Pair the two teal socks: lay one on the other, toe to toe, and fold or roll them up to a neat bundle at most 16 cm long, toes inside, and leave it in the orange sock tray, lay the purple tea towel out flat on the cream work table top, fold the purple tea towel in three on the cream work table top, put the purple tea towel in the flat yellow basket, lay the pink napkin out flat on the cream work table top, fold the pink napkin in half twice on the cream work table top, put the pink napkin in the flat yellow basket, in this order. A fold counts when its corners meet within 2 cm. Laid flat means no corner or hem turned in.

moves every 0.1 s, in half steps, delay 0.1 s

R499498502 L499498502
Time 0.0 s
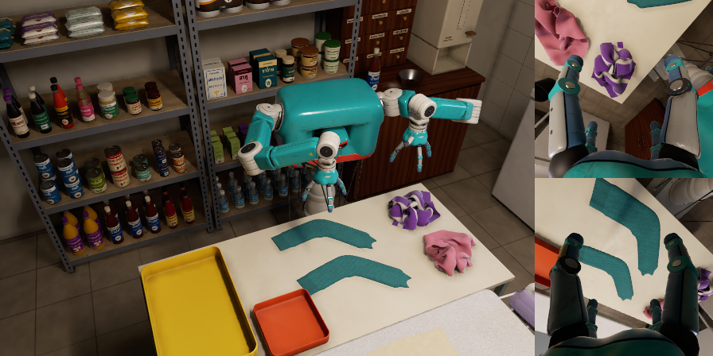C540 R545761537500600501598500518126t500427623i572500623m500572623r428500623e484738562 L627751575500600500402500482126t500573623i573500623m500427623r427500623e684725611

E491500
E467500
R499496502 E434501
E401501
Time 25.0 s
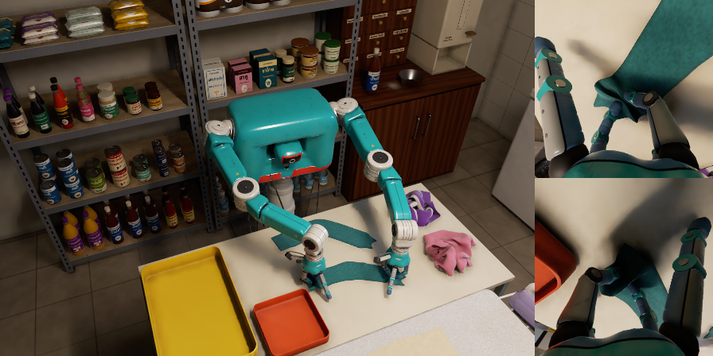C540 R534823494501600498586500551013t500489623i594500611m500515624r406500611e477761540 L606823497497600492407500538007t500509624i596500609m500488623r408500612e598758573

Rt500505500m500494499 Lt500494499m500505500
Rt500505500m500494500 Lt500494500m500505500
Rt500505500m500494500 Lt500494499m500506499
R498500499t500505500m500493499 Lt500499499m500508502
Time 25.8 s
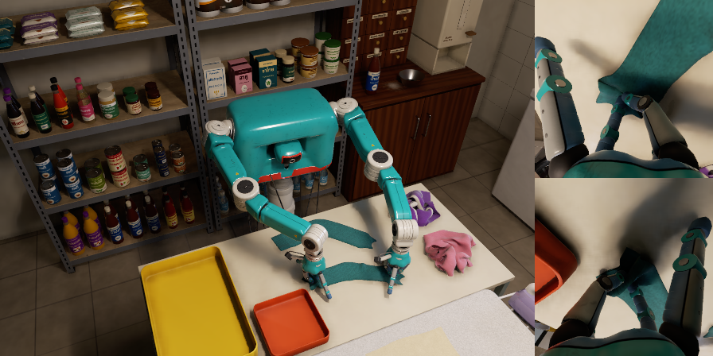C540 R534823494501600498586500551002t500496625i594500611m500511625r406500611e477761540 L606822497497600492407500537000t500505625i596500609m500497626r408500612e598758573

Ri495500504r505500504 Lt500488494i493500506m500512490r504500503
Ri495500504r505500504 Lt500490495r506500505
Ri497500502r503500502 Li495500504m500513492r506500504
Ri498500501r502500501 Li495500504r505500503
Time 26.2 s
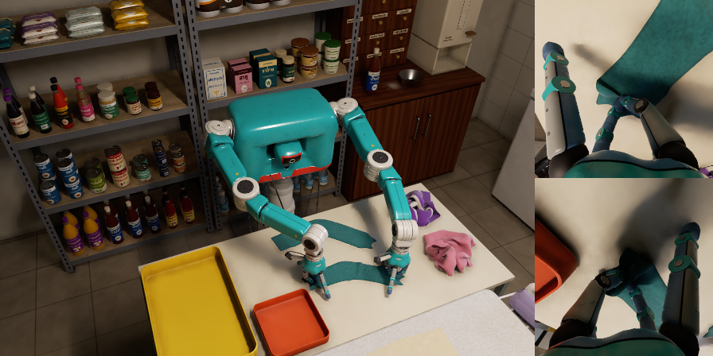C540 R534823494501600498586500551001t500495625i587500616m500510625r413500616e477761540 L606823497497600492407500538000t500501624i590500614m500495625r411500615e598758573

Ri498500501r502500501 Lr504500503
Ri496500502r504500502 Li497500502r505500503
Ri495500503r505500503 L503500503
Ri495500503r505500503 Lt500491495m500514492r501500501
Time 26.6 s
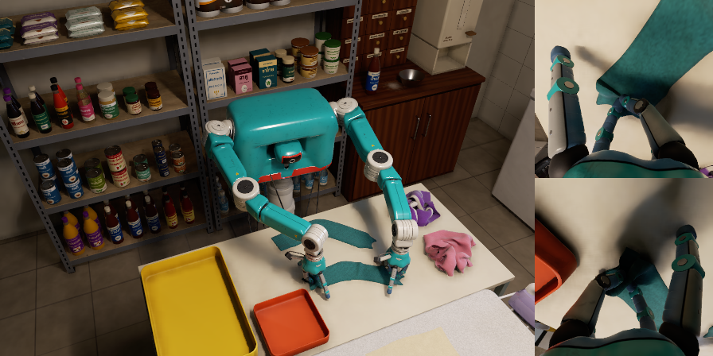C540 R534823494501600498586500551001t500495625i583500618m500510625r417500618e477761540 L606823497497600492407500538000t500500624i585500618m500494625r418500619e598758573

Rt500515490m500477486 L501502502t500487491m500521486r501500500
Rt500520487m500472481 Lt500482487m500527480r501500500
Rt500520486m500472480 Li499500500r500500499
Ri499500500r501500500 Li499500501m500528479r502500501
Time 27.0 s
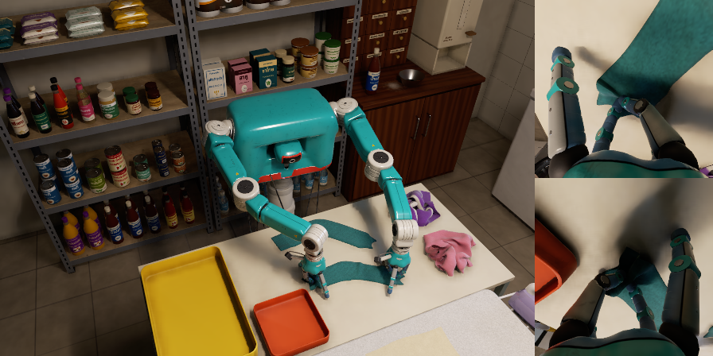C540 R534823494501600498586500551001t500495624i580500620m500509624r420500620e477761540 L606823497497600492407500537000t500499623i585500618m500494625r419500620e599758573

Li498500501r504500502
Ri498500501r502500501 Li497500502r505500503
Ri497500501r503500501 Li499500501
Li499500501
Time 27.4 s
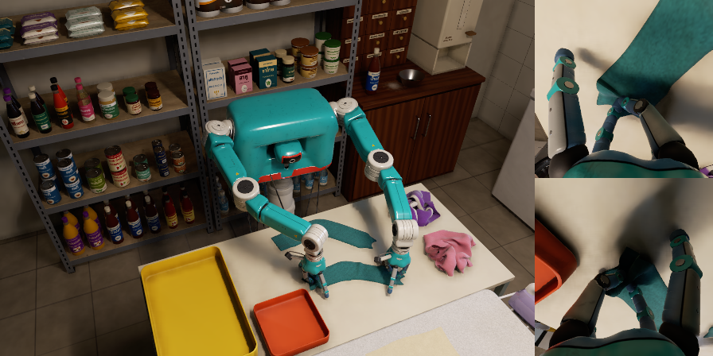C540 R534823494501600498586500551001t500495624i577500621m500509624r423500621e477761540 L606823497497600492407500537000t500499622i582500619m500494625r422500621e599758573

Li501500500r501500500
Li502500499
hold
L499500502r503500501
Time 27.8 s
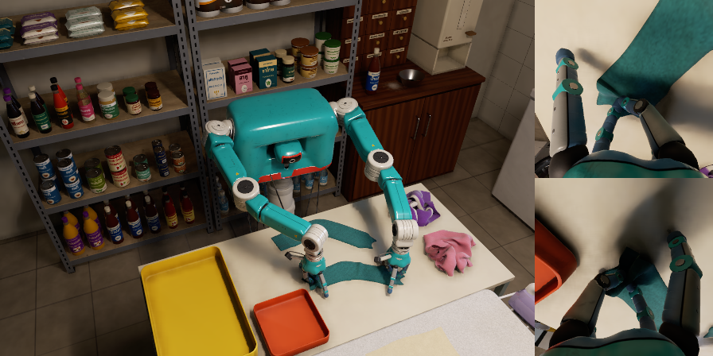C540 R534823494501600498586500551001t500495624i575500622m500509624r425500622e477761540 L606823497497600492407500537000t500498622i583500619m500494625r422500621e599758573

R499496502 L499496502
R499488502 L499488504
R499480502 L499482504
R499474504 L498476506t500485489
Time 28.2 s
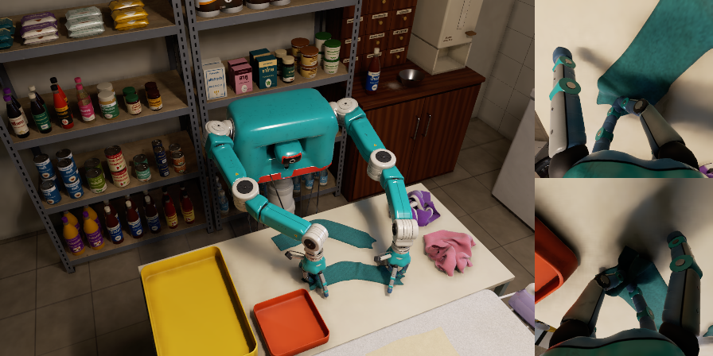C540 R534822493501600498586500551001t500495624i575500622m500509624r425500622e477761540 L606822498497600492407500538000t500498622i584500618m500494625r425500622e601758573

R498476506 L497476503
R498480506 L501480502
R499486504 L499488502
Lt500505502i504500497m500504498r493500497
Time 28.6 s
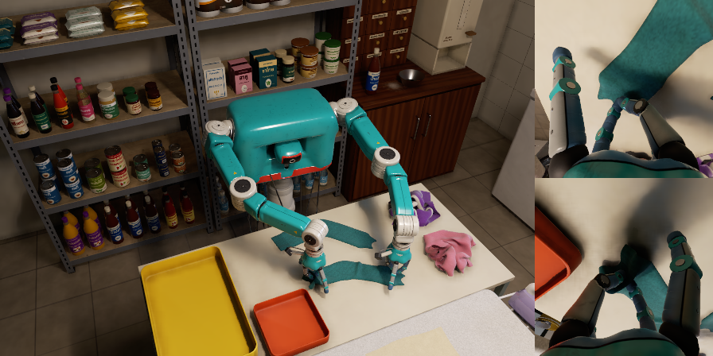C540 R534817494501600498586500551001t500495624i575500622m500509624r425500622e475759538 L606818498497600492407500537000t500497622i584500618m500493625r425500622e605756574

Li507500495r487500493
Lt500504501i508500493r485500491
Lt500498498m500508496r488500492
Lt500495497i504500497m500511494r493500495
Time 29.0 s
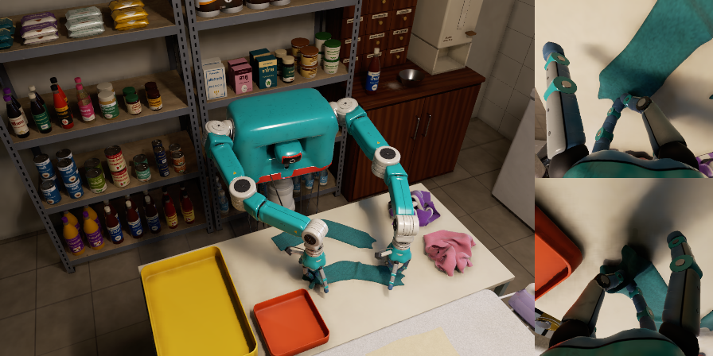C540 R534817494501600498586500551001t500495624i575500622m500509624r425500622e475758538 L606818498497600492407500538000t500503624i591500613m500494625r412500615e605755574

Lt500492495i502500498m500515491r499500500
Lt500491495i501500499m500517490r504500503
Lt500496497i503500497m500510494r499500499
Lt500506500i504500497m500496501r497500497
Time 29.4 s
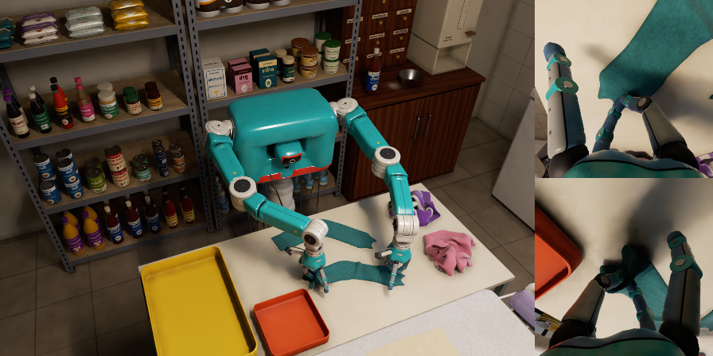C540 R534817494501600498586500551001t500495624i575500622m500509624r425500622e475758538 L606818498497600492407500537000t500502623i589500614m500495624r410500614e605755574

Li504500497r495500496
Lt500506500m500496501r495500495
Lt500506500i503500497m500496501r495500495
Lt500506499i503500497m500496500
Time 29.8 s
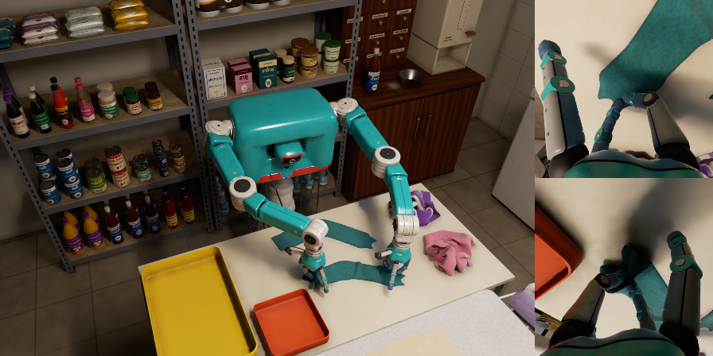C540 R534817494501600498586500551001t500495624i575500622m500509624r425500622e475758538 L606818498497600492407500537003t500508623i593500612m500491625r405500609e605755574

Lt500506499i503500497m500496500
Lt500506499m500496500r499500499
Lt500508500m500496500
Lt500510501m500496500
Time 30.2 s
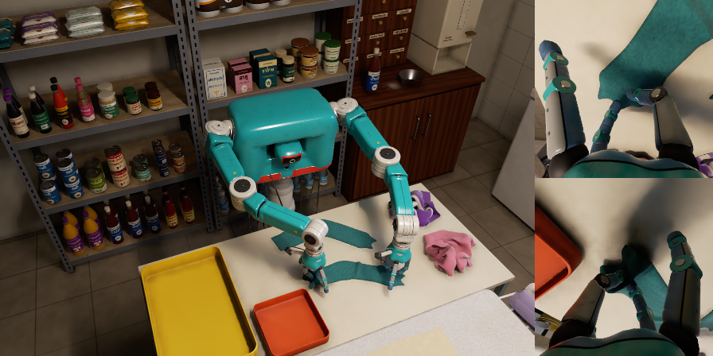C540 R534817494501600498586500551001t500495624i575500622m500509624r425500622e475758538 L606818498497600492407500538017t500517621i592500612m500487625r403500607e605755574

Lt500511502m500496500
Lt500511502m500496500
Lt500507501m500496500
Lt500504500m500496500
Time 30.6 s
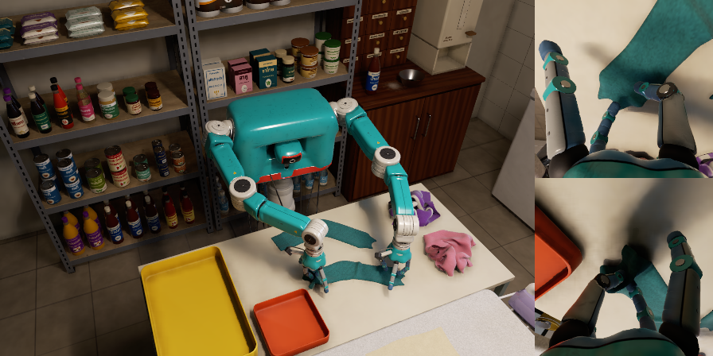C540 R534817494501600498586500551001t500495624i575500622m500509624r425500622e475758538 L606818498497600492407500538033t500529623i592500612m500483625r403500607e605755574

Lm500496500
Lm500496500
L498496501m500496499
Lm500496499
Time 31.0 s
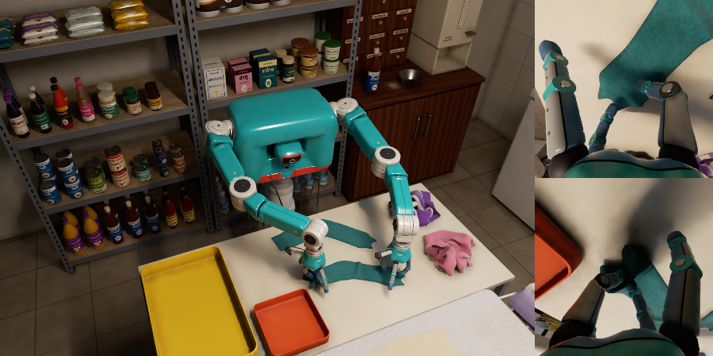C540 R534817494501600498586500551001t500495624i575500622m500509624r425500622e475758538 L606818498497600492407500538039t500531623i592500612m500478625r403500607e605755574

Lm500496499
Lm500496499
Lm500496499
L499496502m500495500
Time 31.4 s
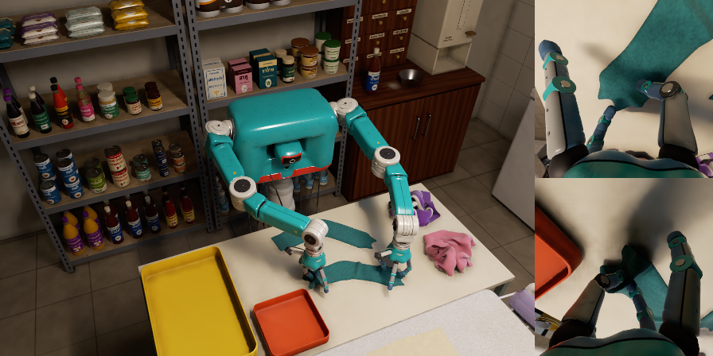C540 R534817494501600498586500551001t500495624i575500622m500509624r425500622e475758538 L606818498497600492407500537044t500531623i593500612m500474623r403500607e605755574

Lm500495500
hold
hold
hold
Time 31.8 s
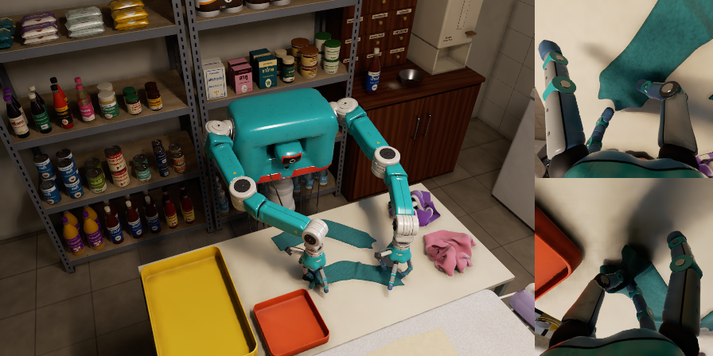C540 R534817494501600498586500551001t500495624i575500622m500509624r425500622e475758538 L606818498497600492407500538049t500531623i593500612m500469623r403500607e605755574

hold
hold
hold
hold
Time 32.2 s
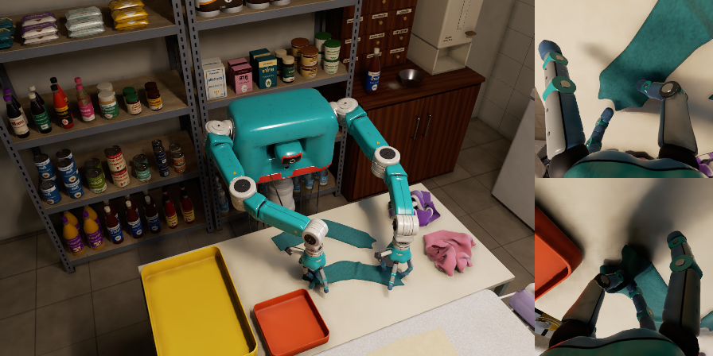C540 R534817494501600498586500551001t500495624i575500622m500509624r425500622e475758538 L606817498497600492407500538049t500531623i593500612m500469623r403500607e605755574

hold
L497502503500498500500
L495506503500496500500
L491510502502496499500
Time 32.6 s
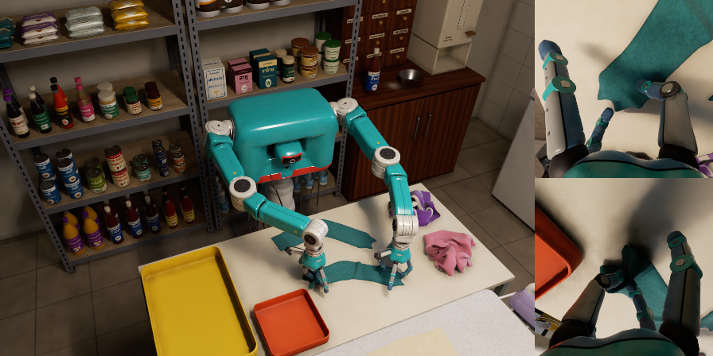C540 R534817494501600498586500551001t500495624i575500622m500509624r425500622e475758538 L606818498497600492407500536049t500531623i593500612m500469623r403500607e605756574

L489512501502496499500
L487512501502494499500
L489512501
L489510501500496500500
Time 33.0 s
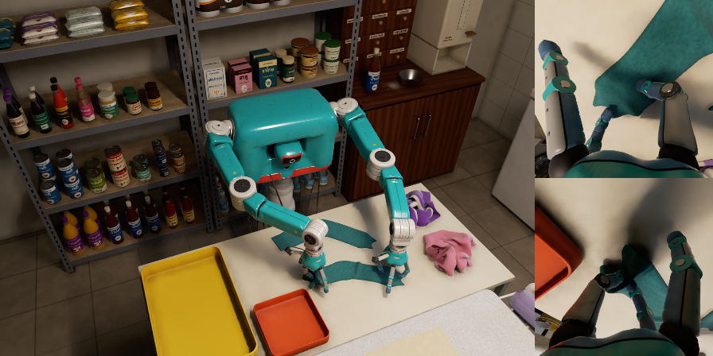C540 R534817494501600498586500551001t500495624i575500622m500509624r425500622e475758538 L604821498498600494406500533049t500531623i593500612m500469623r403500607e600757573

L491506502500496500500
L495502503
hold
hold
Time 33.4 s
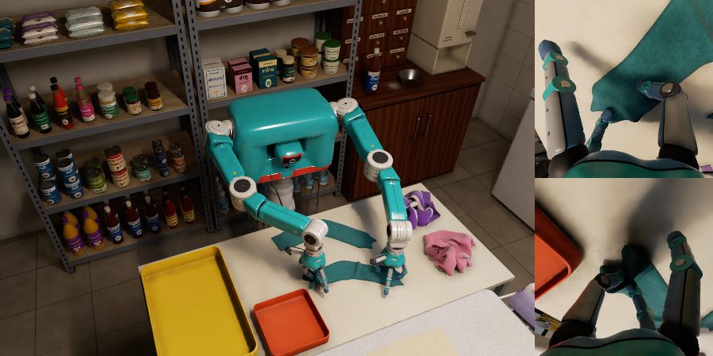C540 R534817494501600498586500551001t500495624i575500622m500509624r425500622e475758538 L602823498498600494405500531049t500531623i593500612m500469623r403500607e598758573

hold
hold
L499498502
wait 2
Lt500491500m500505501
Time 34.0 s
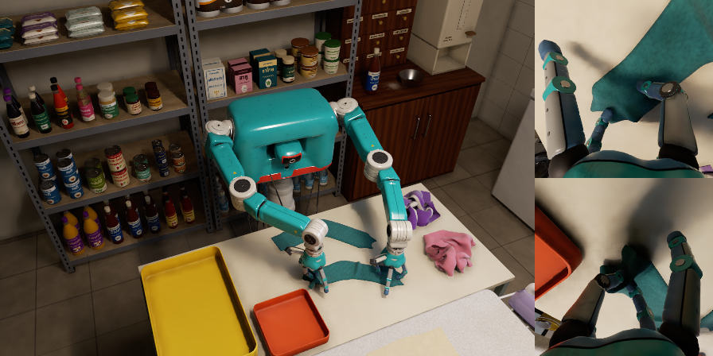C540 R534817494501600498586500551001t500495624i575500622m500509624r425500622e475758538 L602823498498600494405500531049t500531623i593500612m500469623r403500607e598758573

Lt500494502m500504501
L499500502t500493501m500504501
L499500502t500492501m500505501
Lt500491499m500505500
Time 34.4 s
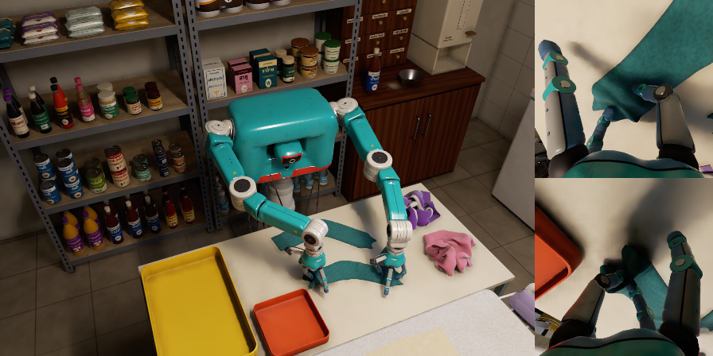C540 R534817494501600498586500551001t500495624i575500622m500509624r425500622e475758538 L602823498498600494405500531036t500523625i593500612m500473624r403500607e598758572

Lt500490499m500506500
Lt500489497m500507499
Lt500489497m500507499
Lt500489496m500507499
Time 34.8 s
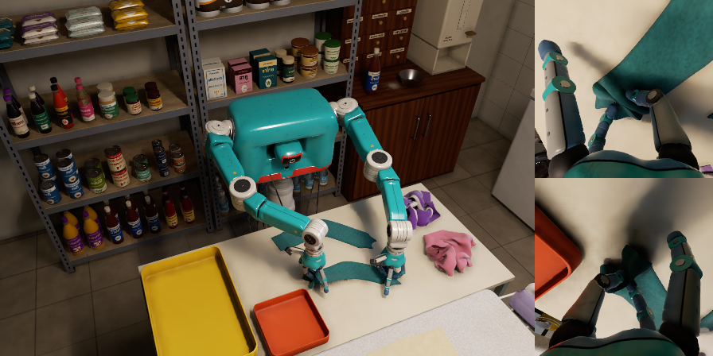C540 R534817494501600498586500551001t500495624i575500622m500509624r425500622e475758538 L602823498498600494405500531018t500511623i593500612m500480624r403500607e598758572

Lt500489495m500507498
Lm500507498
Lt500495498m500507498
Lm500507498
hold
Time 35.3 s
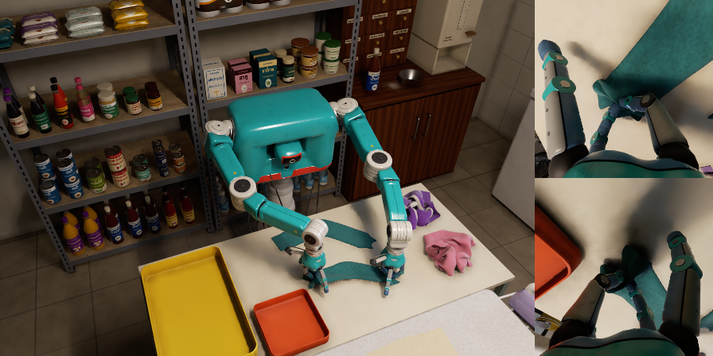C540 R534817494501600498586500551001t500495624i575500622m500509624r425500622e475758538 L602823498498600494405500531001t500501620i593500612m500487623r403500607e597758572

L499496502m500508497
R499494504 L498490506
R498492506e493492496 L495482509
R498490508 L497476512m500508496
R497488510 L495472511
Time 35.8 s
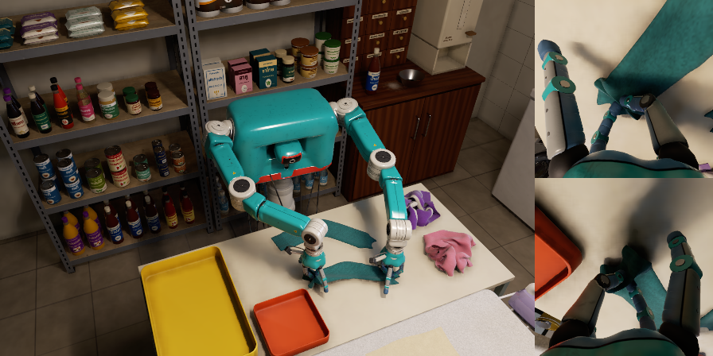C540 R534817495501600498586500551001t500495624i575500622m500509624r425500622e474758538 L602822498498600494405500531001t500502620i593500611m500488623r403500607e602757574

R497488510 L495472511
R500490508 L495474511
R500492508 L495478509
R500494508 L494484507
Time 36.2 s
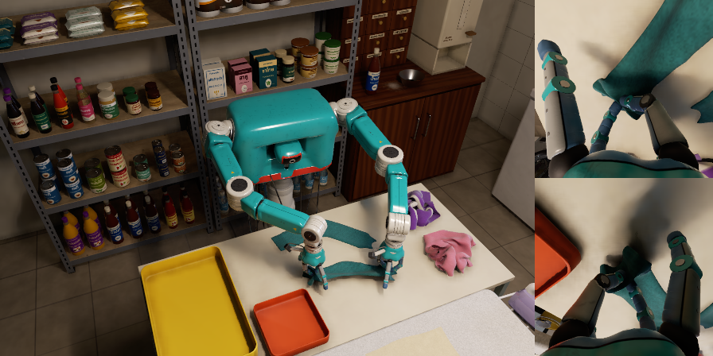C540 R534815496501600498586500551001t500495624i575500622m500509624r425500622e472757537 L601817500498600494405500531001t500502620i593500611m500488623r403500607e609754576

L497490503
hold
hold
hold
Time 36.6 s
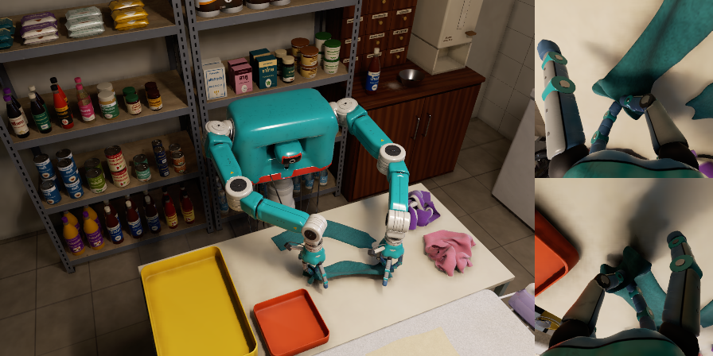C540 R534815497501600498586500551001t500495624i575500622m500509624r425500622e472757537 L600815501498600494405500531001t500502620i593500611m500488623r403500607e610753576

hold
hold
Li503500497
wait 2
R496490505 L498490506
R494482513 L494482513
R491472524502500501500 L491470522502502499500
R488464536 L489462530
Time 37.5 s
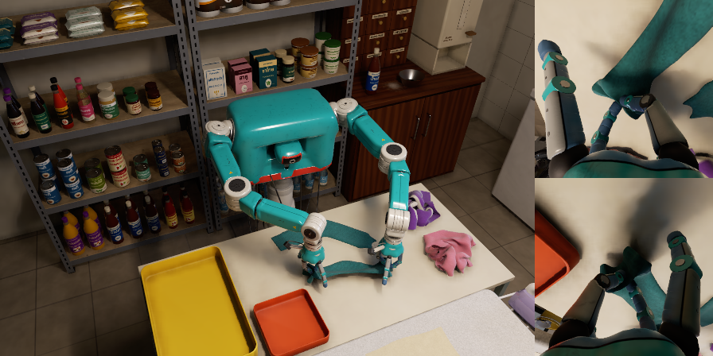C540 R533813498501600498586500551001t500495624i575500622m500509624r425500622e470756536 L600813502498600494405500531001t500502620i593500611m500488623r403500607e612753577

R484460541503502503500 L484462535502504499500
R481466544 L480468540
R482474547502502501500 L481476544502504499500
R480484548502504501500 L480484546502504499500
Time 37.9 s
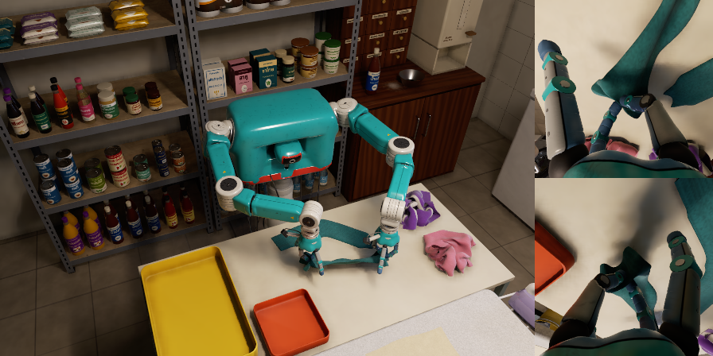C540 R530806506500600499586500551001t500495624i575500622m500509624r425500622e463754534 L597806509499600496406501533001t500502620i593500611m500488623r403500607e619748580

R479490552 L478488548504506501500
R478492556502502501500 L477490552504506501500
R476494560502504501500e466500496 L474490553502506501500
R475494564 L472492554502506499500
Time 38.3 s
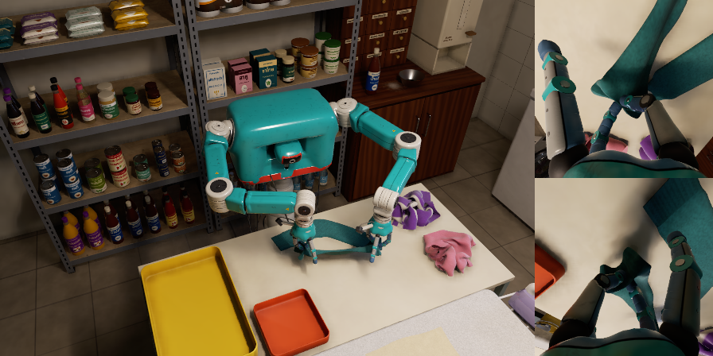C540 R525804519500600500587500549001t500495624i575500622m500509624r425500622e453754532 L591804521499600498407500538001t500502620i593500611m500488623r403500607e627746586

R473494563500502500500 L473494557502506499500
R474494561500504500500 L473496557502506501500
R475496559 L476496555502506501500
R475498557502502501500 L477498552502506501500
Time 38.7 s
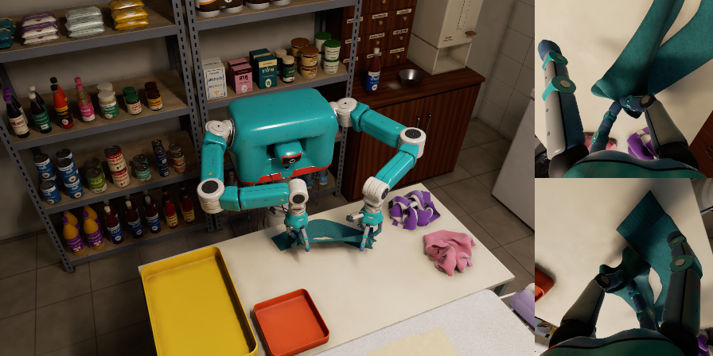C540 R520803531500600500589500546001t500495624i575500622m500509624r425500622e448755532 L586803531500600499409500541001t500502620i593500611m500488623r403500607e631745589

R476500555 L479500550
R476504553 L480506548
R479506550 L480508546
R480506546 L481508544
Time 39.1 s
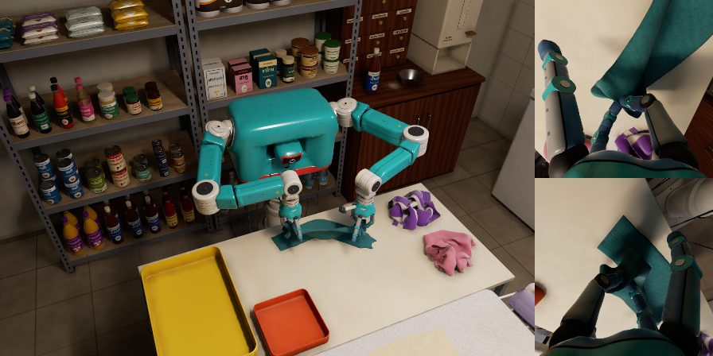C540 R515804543500600501589500546001t500495624i575500622m500509624r425500622e444756532 L582804542500600499410500544001t500502620i593500611m500488623r403500607e634745592

R484506539 L485506537
R489506530 L490506526
R495502517 L494502515
L496498507
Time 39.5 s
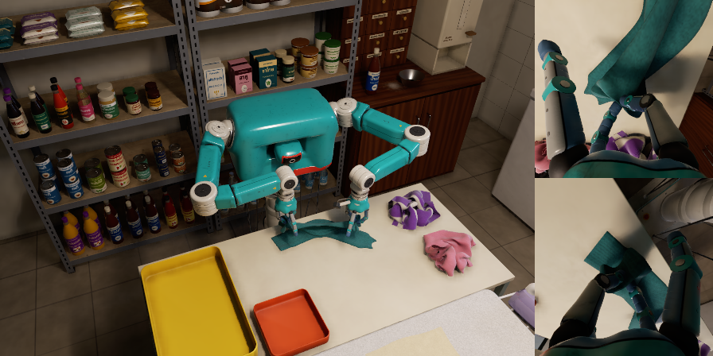C540 R512806551500600501589500546001t500495624i575500622m500509624r425500622e442758533 L579806550500600499410500544001t500502620i593500611m500488623r403500607e636746594

hold
R499496502
hold
hold
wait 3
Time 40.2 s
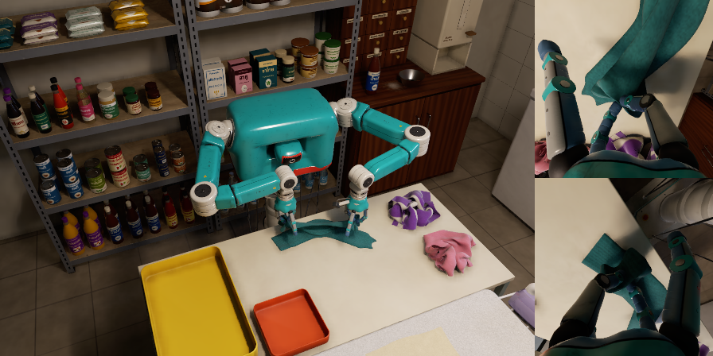C540 R512806551499600501589500546001t500495624i575500622m500509624r425500622e442759533 L578807550500600500410500544001t500502620i593500611m500488623r403500607e636746594

hold
hold
hold
hold
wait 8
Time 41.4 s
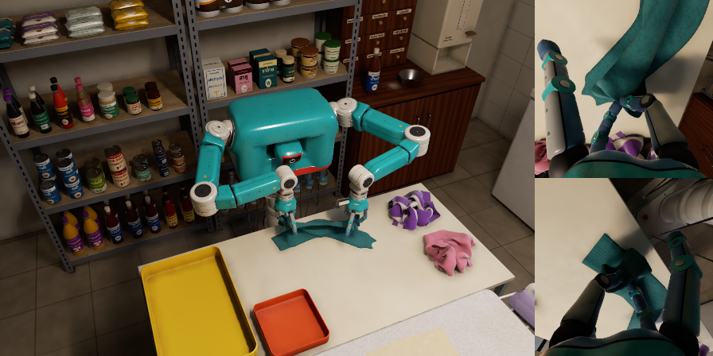C540 R512806551499600501589500546001t500495624i575500622m500509624r425500622e442759533 L578807550500600500410500544001t500502620i593500611m500488623r403500607e636746594

hold
hold
hold
hold
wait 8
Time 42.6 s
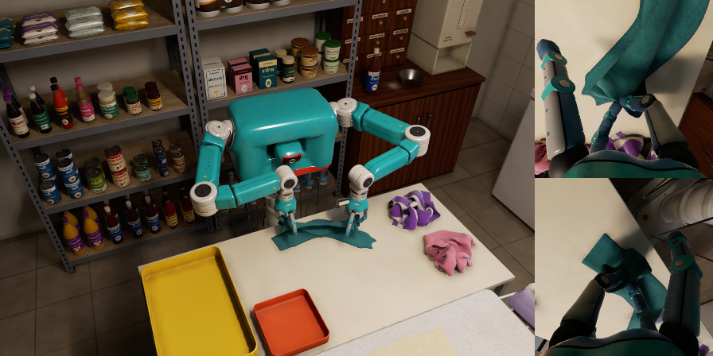C540 R512806551499600501589500546001t500495624i575500622m500509624r425500622e442759533 L578807550500600500410500544001t500502620i593500611m500488623r403500607e636746594

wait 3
Li503500497
hold
hold
R501488504 L499488504
R504476509 L499472510
R506468516 L499464518
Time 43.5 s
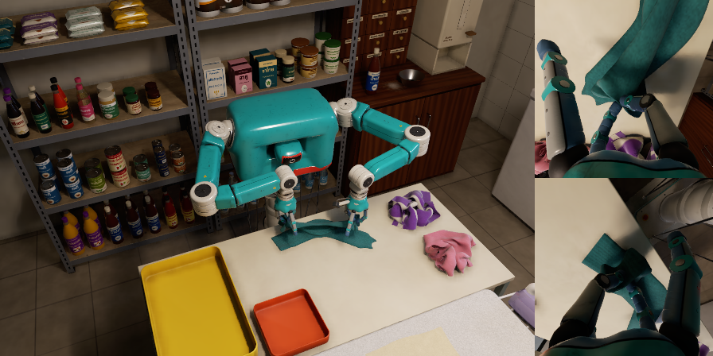C540 R512805552499600501589500546001t500495624i575500622m500509624r425500622e443758532 L578805551500600500410500544001t500502620i593500611m500488623r403500607e636745594

R508466523 L497466526501500498500
R509476528 L497478530
R509486534 L500488537
R508490536 L503492540
